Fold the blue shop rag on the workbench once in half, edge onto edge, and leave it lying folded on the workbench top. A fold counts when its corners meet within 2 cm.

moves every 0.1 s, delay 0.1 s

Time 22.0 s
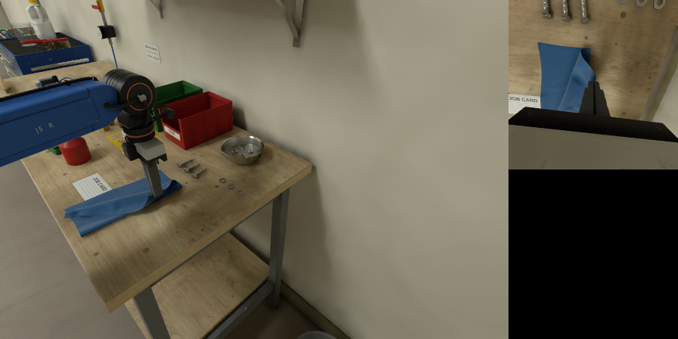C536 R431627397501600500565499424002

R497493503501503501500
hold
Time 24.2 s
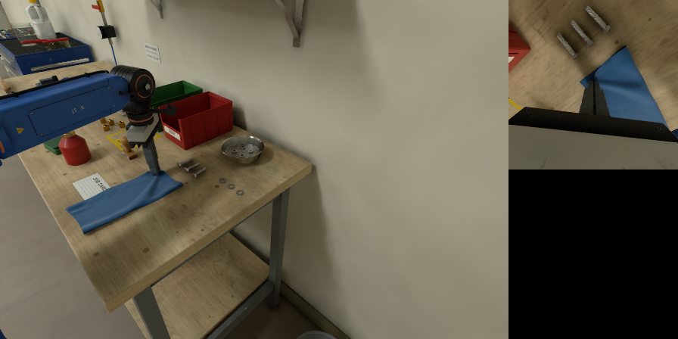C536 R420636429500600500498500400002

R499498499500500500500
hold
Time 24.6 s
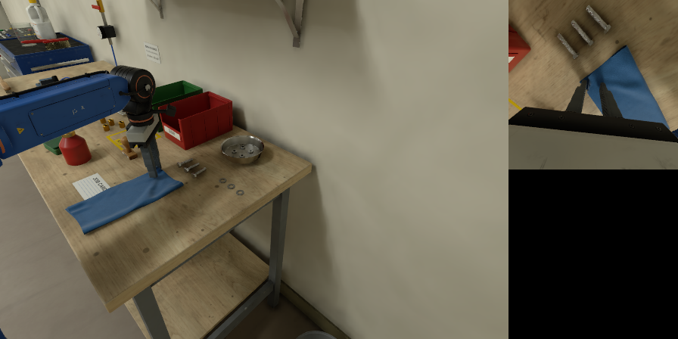C536 R420636429500600500498500400032

R497503507500487500500
R496502509500484500500
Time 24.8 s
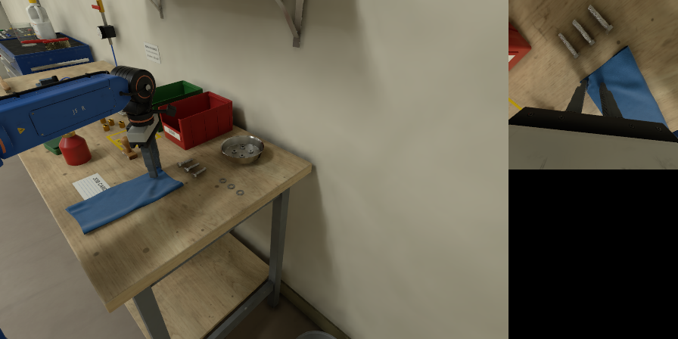C536 R420637429500600500502500400032

R496499509500484500500
R496498508500483500500
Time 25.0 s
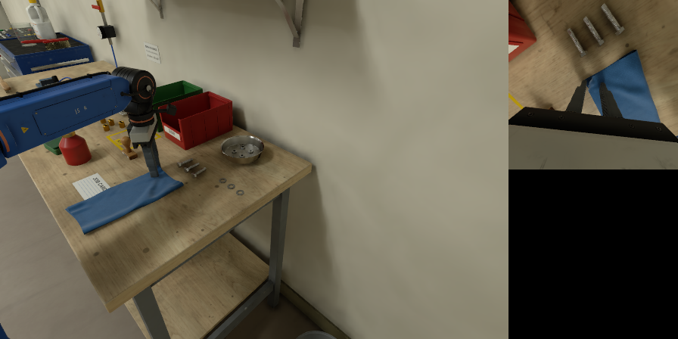C536 R419638432500600500516500401032

R497498508500483500500
R496498507500483500500
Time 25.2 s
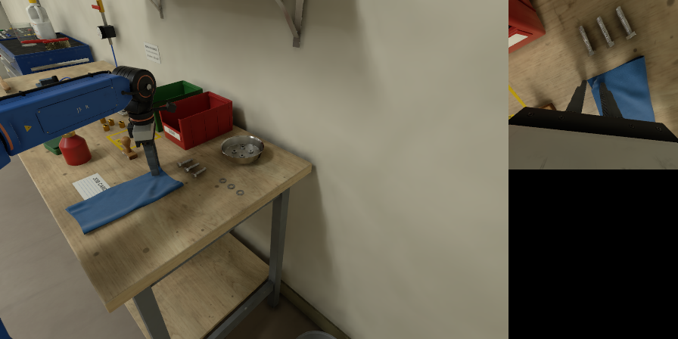C536 R419638434500600500529500404032

R496498506501483500500
R496498505501483500500
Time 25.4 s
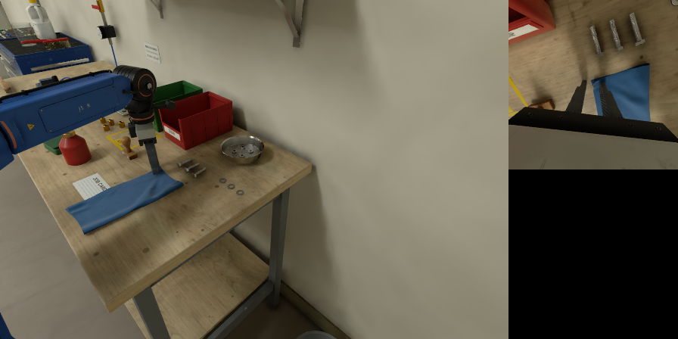C536 R418638435500600500540500408032

R497500505500485500500
R498503503500491499500
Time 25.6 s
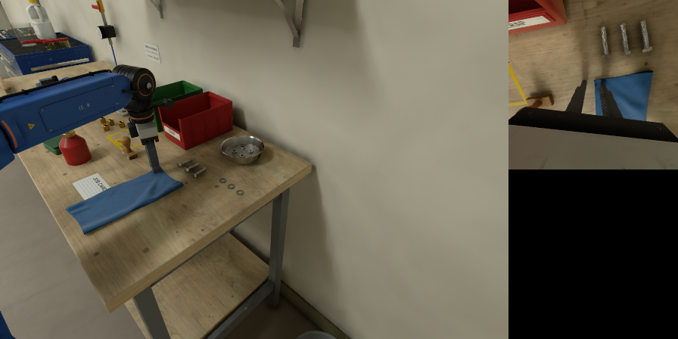C536 R418638436500600500549500413032

R499505501
R499504500500499500500
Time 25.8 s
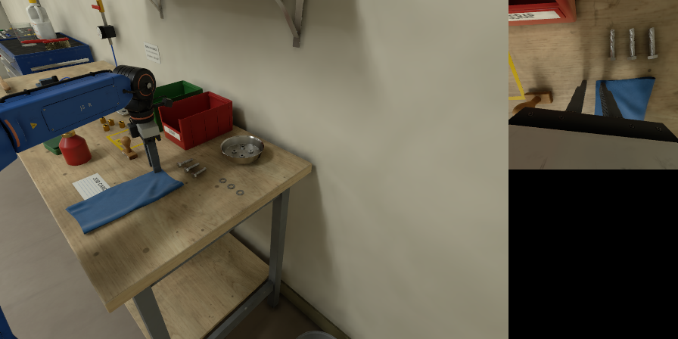C536 R417639437500600500555500417032

hold
hold
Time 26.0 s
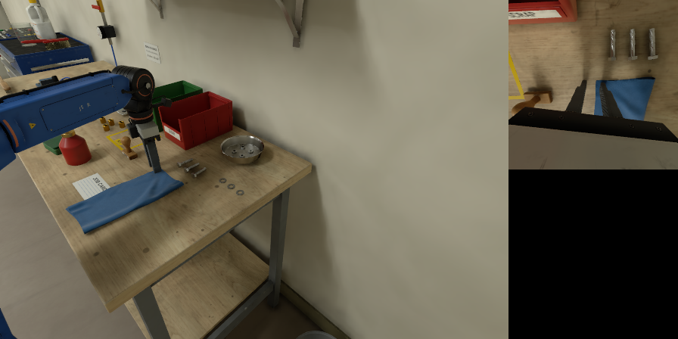C536 R417639437500600499556499417032

R499489500
R499473499501501500518
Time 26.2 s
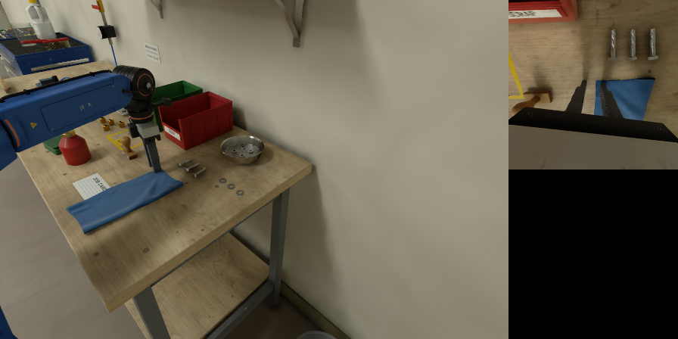C536 R417638437500600499556499417032

R497458491
R495453483501500500540
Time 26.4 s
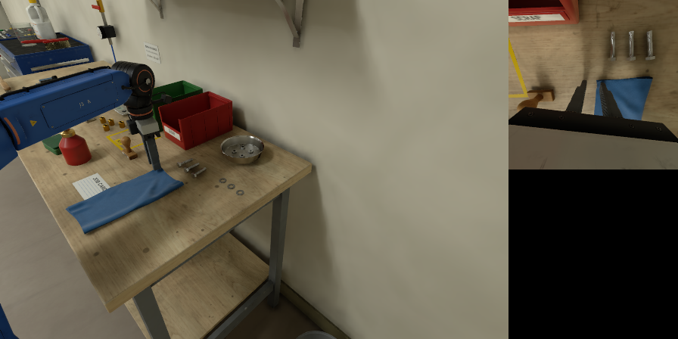C536 R417632437500600500556500417033

R493454474500500500537
R491459467500500500535
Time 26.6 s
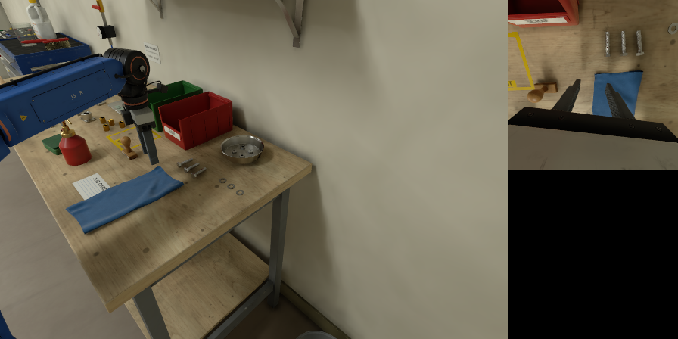C536 R416623433500600500556500417083

R489463460
R487468457500500500520
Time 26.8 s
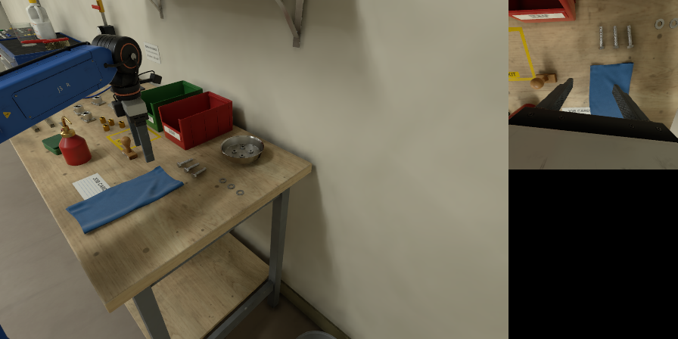C536 R415615426500600501556500417107

R487475455
R488481456
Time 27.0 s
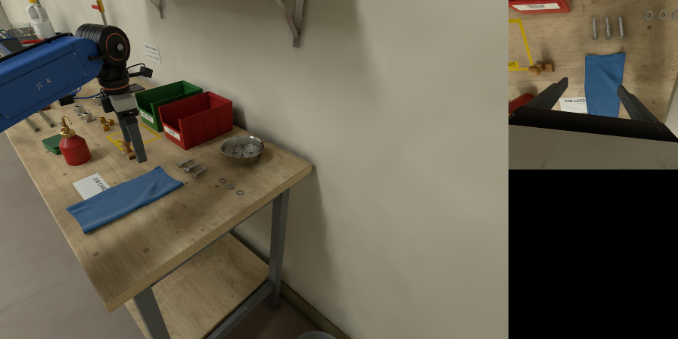C536 R412609417500600501556500417128

R492489471
R496494489
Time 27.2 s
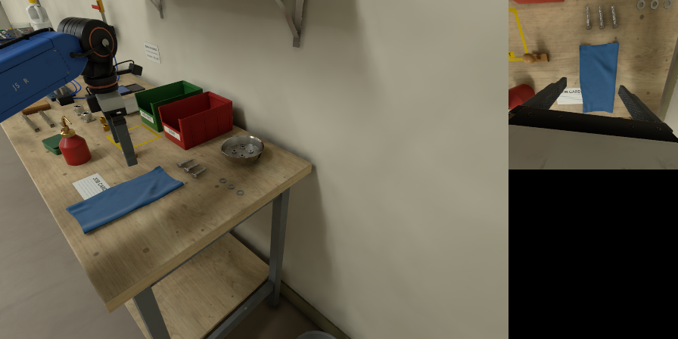C536 R410606410500600501556500417128

hold
hold
